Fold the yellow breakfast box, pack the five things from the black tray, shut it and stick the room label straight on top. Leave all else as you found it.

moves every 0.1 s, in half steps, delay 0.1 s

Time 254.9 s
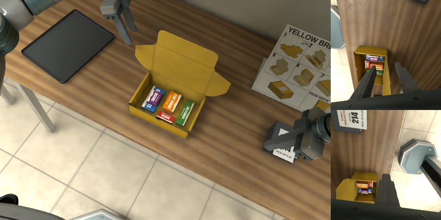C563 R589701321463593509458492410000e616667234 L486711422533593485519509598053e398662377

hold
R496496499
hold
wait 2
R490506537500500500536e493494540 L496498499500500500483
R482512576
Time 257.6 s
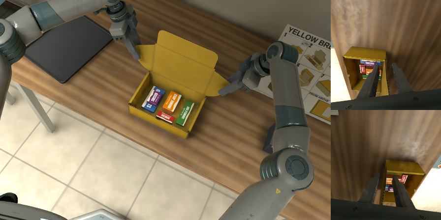C563 R569733387460591510458491410036e587677295 L492732420537592485519508598036e399674378

hold
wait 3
R499496496
L501496496
hold
hold
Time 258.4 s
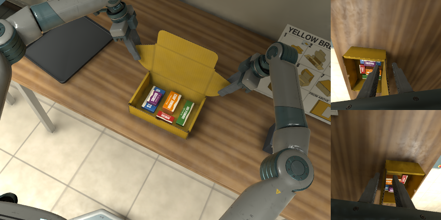C563 R569733386460591510458491410036e587677295 L493732420537592485519508598036e399674378

hold
L499498497
hold
hold
R499498497500500500471 L499498497500500500471
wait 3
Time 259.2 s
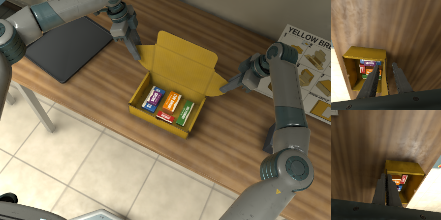C563 R569733386460591510458491410004e587677295 L493732420537592485519508598036e399674378

hold
hold
hold
hold
R496496492501508498500 L498498493500492500500
R492496487501522498500 L497498489501480503500
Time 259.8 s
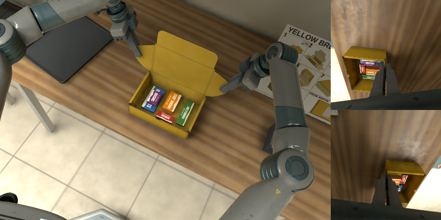C563 R569733386460591510457491410004e588677294 L493732420537592485518508598004e399674378

R489494482499536496500 L495498484501468503500
R486494479499546496500e541492452 L494496479501462503500e469486498
R484494478499550497500 L495496477501458503500
R480494479499550497500 L497496476501456503500
R478494478499550497500 L499496477501456503500
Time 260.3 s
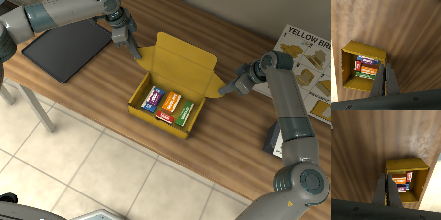C563 R567732383467592520434493425005e596676285 L492732417537593495494507600005e392671378

R477494480499550497500 L504496476501456503500
R478494482499552497500 L506496477501458503500
R478494484499552497500 L508496475501458503500
R479496487499552497500e506482487 L507496477501456504500e509476499
R477494488499550497500 L509496478501456504500
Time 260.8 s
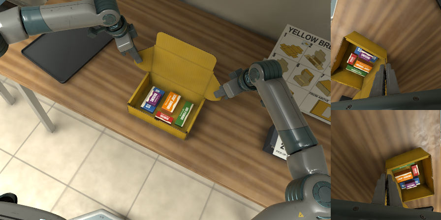C563 R563732381477593529413494452005e600673278 L493732413535593507466506594004e389668377

R476494490499550497500 L509496480501456503500
R478494491499550497500 L511496480501456503500
R477496493499552497500 L510496482501456503500
R477496494499552496500 L510496482501458503500
R476496496499552496500e482478524 L512496483501458503500
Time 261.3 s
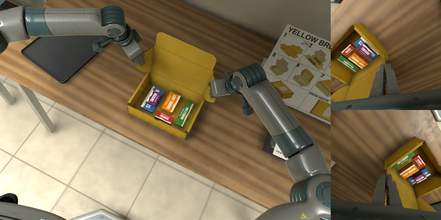C563 R559731379490594533402496483005e600669278 L495732409529594517440504580004e392663377

R475498498497552495500 L512496483501458503500e538480500
R475498500497550497500 L514498483501456503500
R474498502497550497500 L514496483501456504500
R474498502499550497500 L516498484501456504500
R473498504499552496500 L517498487501456504500
